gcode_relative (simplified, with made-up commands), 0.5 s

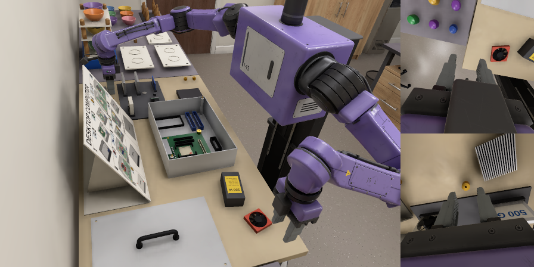R 518 -471 63, -1 0 -100, -11 -99 0, 36. L 280 419 170, 0 0 -100, -7 -100 0, 40. Base. Camera 652 685 740, -35 -70 -62, -92 39 8

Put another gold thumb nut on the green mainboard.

T1 G91 G1 X1.7 Y1.2 Z-27.1
